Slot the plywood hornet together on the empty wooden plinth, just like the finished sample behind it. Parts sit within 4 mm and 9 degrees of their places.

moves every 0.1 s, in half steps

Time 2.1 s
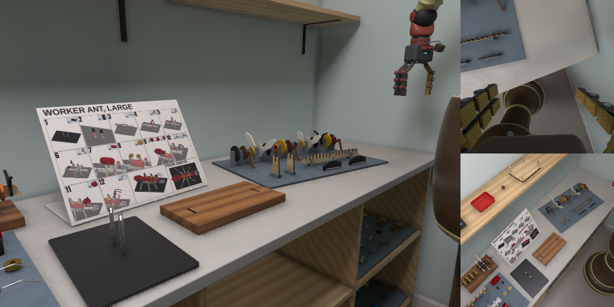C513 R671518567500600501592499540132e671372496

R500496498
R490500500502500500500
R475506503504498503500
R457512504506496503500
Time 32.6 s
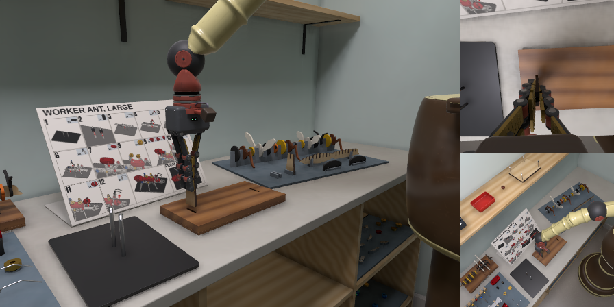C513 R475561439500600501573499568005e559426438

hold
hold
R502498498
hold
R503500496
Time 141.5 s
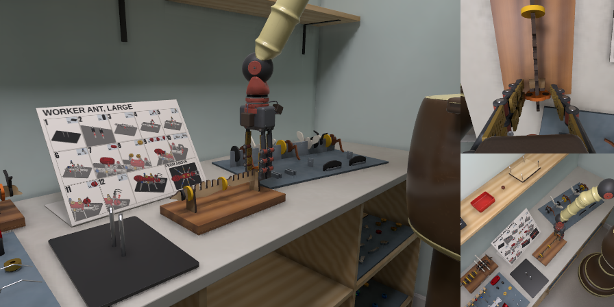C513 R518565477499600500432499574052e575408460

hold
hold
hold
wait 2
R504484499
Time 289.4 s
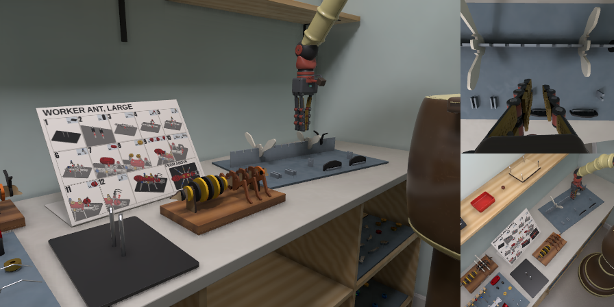C513 R570547571500600500582499558020e610403506

R522498598502504500500
R519496595502504500500
R517492593502504500500
R515494592502504500500
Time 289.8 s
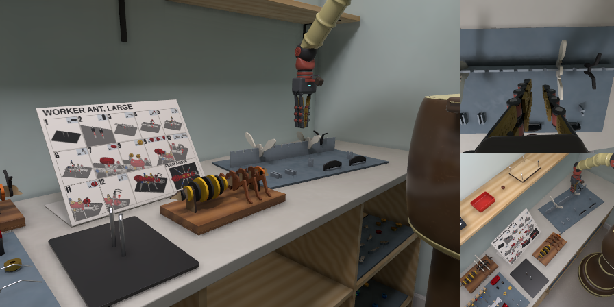C513 R573547591500600500583500556020e612411517

R515496594
R513502582502502500500
R513506563
R508510542502502500500
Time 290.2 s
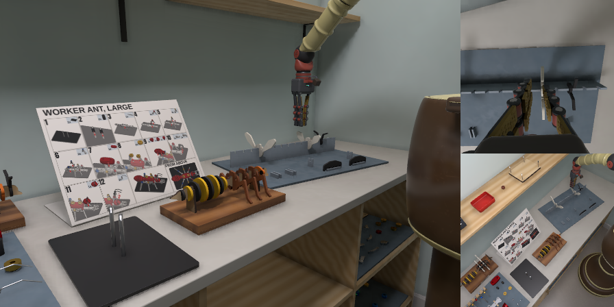C513 R575548607500600500584500554020e613421526

R507510528
R505510515
R504510511
R503510507502500500500
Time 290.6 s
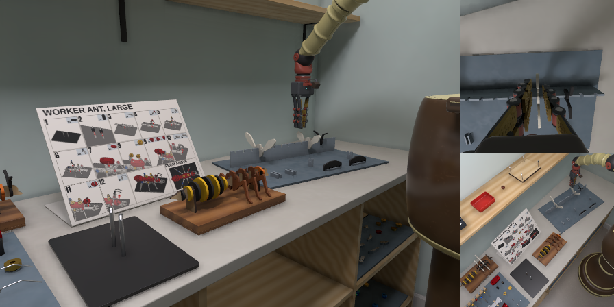C513 R576551611500600501584499554020e613426529

R503508505
R502504502
R502502500
R502500500
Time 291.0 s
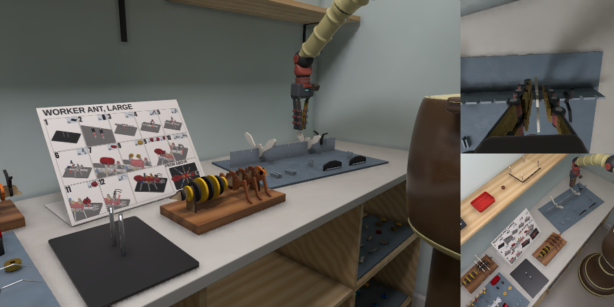C513 R575553612500600501584499554020e613428529

hold
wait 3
R502500498
R502504498
R503508496
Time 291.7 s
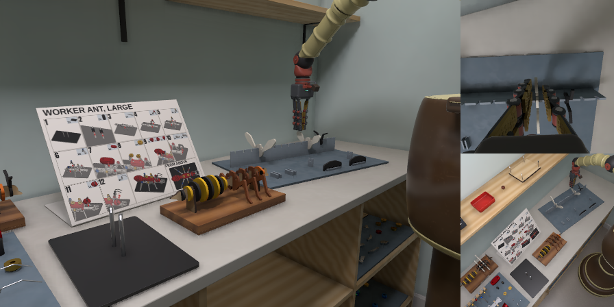C513 R576554612500600501584499554020e613429530

R503508496
R503508496
R502506498
R502506498
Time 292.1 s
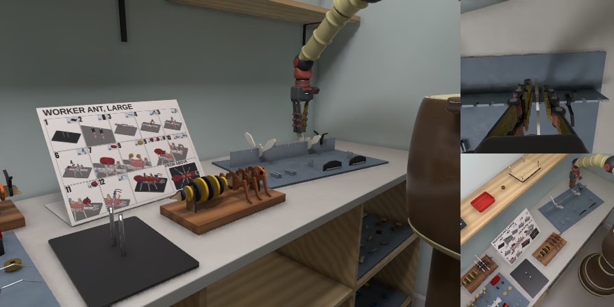C513 R575556612500600501584499554020e612430530

R502508498
R503510496
R502510498
R502508498
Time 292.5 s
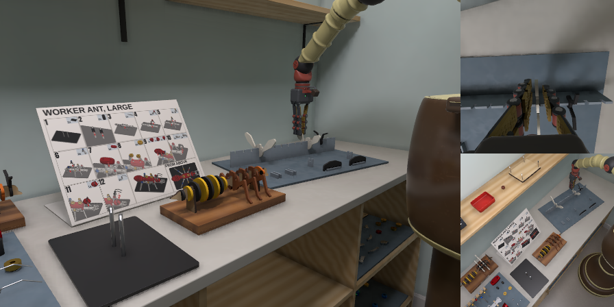C513 R575559612500600501584499554020e612432531

R502508498
R502506498
R502504498
R502502498
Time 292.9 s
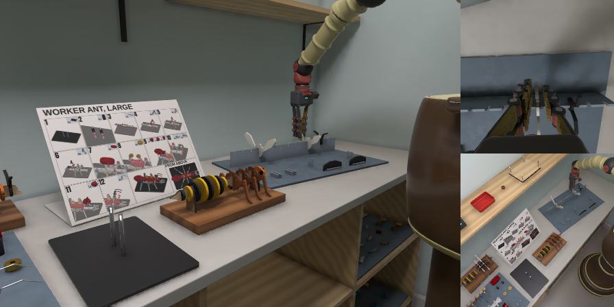C513 R575561612500600501584499554020e612433531

hold
R502498498
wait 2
R502496498500500500480
hold
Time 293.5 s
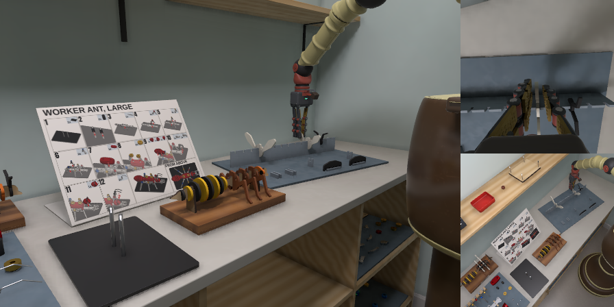C513 R575561612500600501584499554020e612434531

R502498498
R502498498
hold
hold
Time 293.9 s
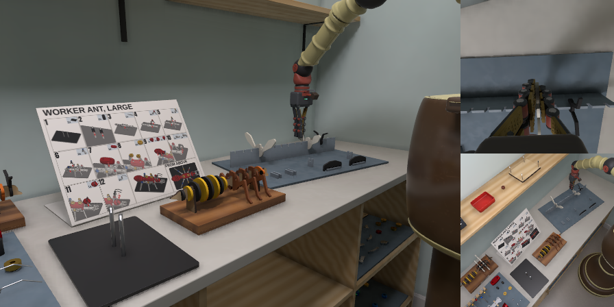C513 R575561612500600501584499554006e612434531

hold
hold
hold
hold
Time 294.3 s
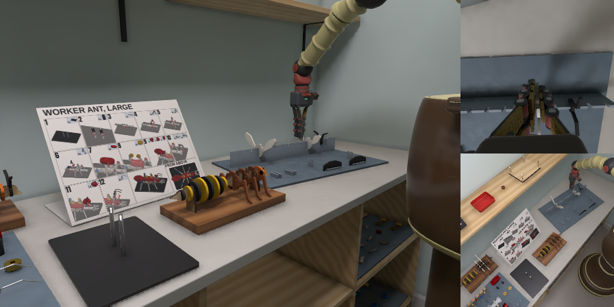C513 R575561612500600501584499554005e612434531

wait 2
R502492498
R502486498
R502482498
R502478498
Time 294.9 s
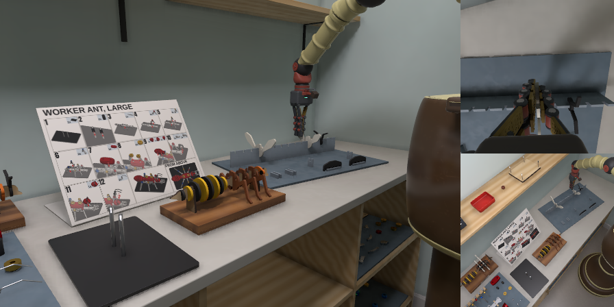C513 R575560612500600501584499554005e612433531

R500476498
R502472498
R503470496
R505466497
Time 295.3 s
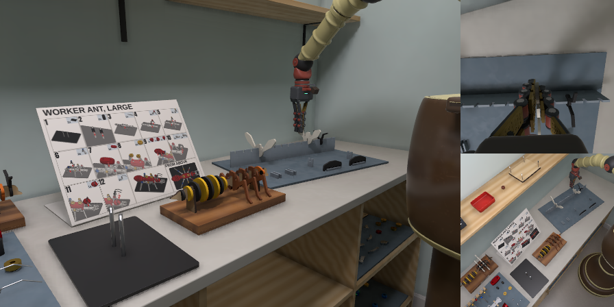C513 R575555612500600501584499554005e612429530

R505454497
R503440494
R499438482
R495446462
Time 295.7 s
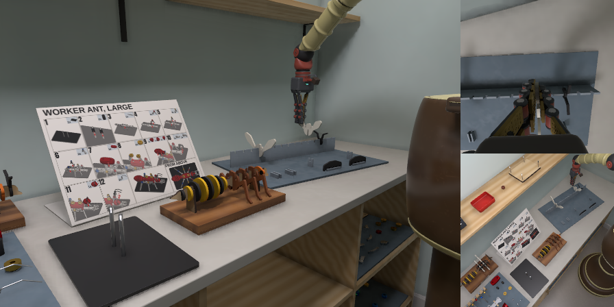C513 R575545610500600502584499554005e613422527

R490464433
R487480408
R487490396
R489486398
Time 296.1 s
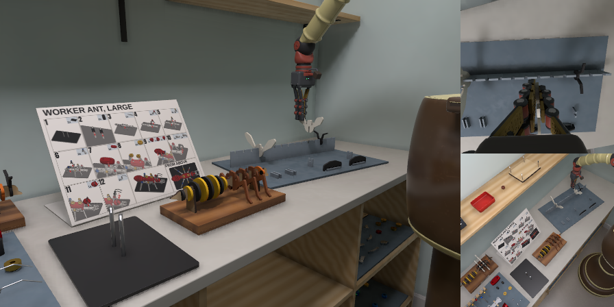C513 R572540594500600502584499554005e612409517

R488486400
R488488400
R484492399
R482494401
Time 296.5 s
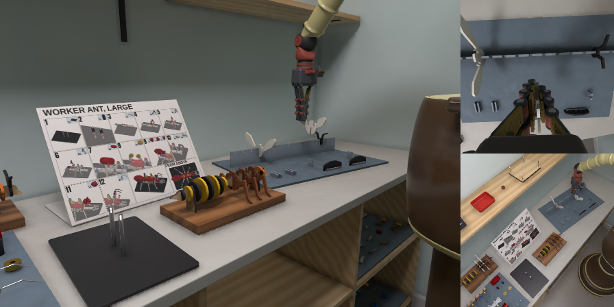C513 R569538573500600502584499554005e611399505

R478496402
R473496405
R467496406498498500500
R460494407498496502500
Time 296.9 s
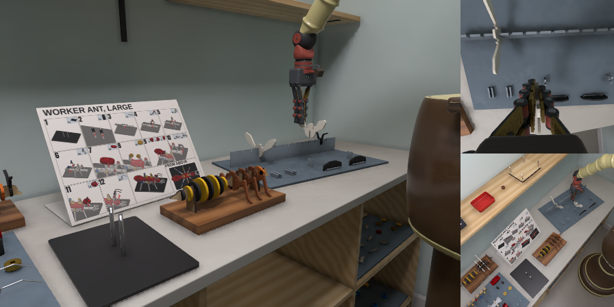C513 R563538553501600502584498554005e608393495

R452492408
R446492408498496502500
R441494412500496500500
R438496417500494500500
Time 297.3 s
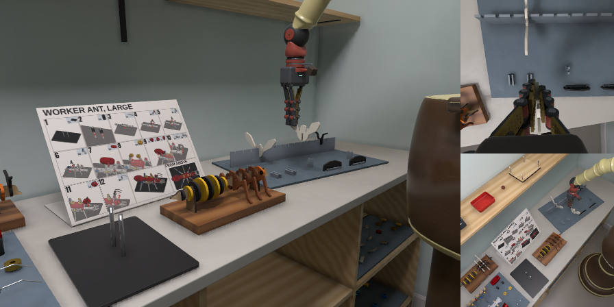C513 R553538537500600502583499556005e603390485

R439500422
R441502424498496502500
R443500426498494502500
R440498428498494502500
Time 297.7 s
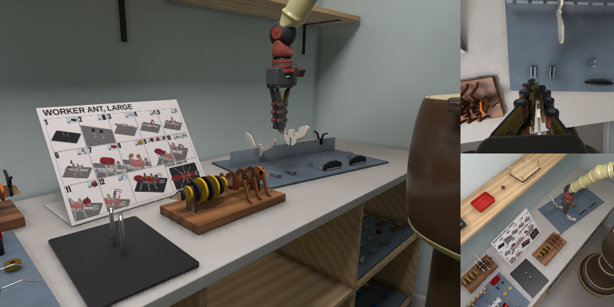C513 R538538519501600502580498559005e596391478

R437496425498494502500
R433498422500494502500
R433496422500494502500
R437496423
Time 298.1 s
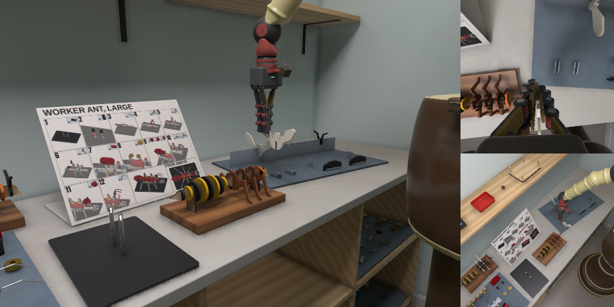C513 R524539503501600502578498563005e589393470

R437494425498494502500
R434494427
R434496427500494502500
R434498427500494502500
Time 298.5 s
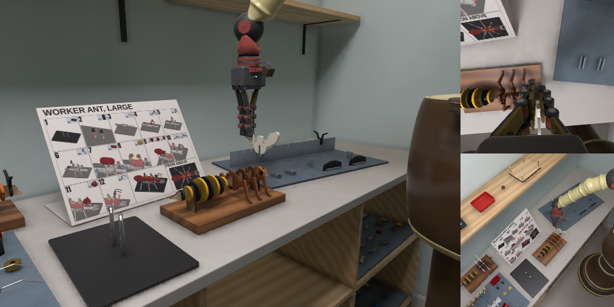C513 R510538488500600502576498565005e582395462

R436500427500494502500
R443502432
R460506452498496502500
R477512471
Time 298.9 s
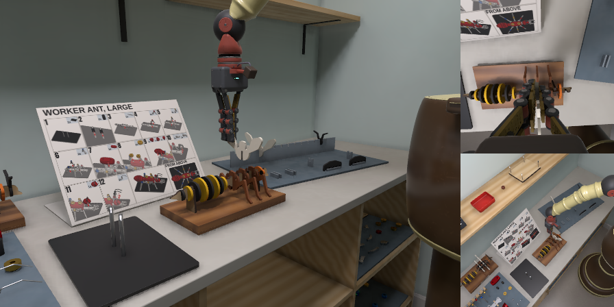C513 R498540474500600502573498568005e575400456

R490516488
R493518493
R497518495
R498516498
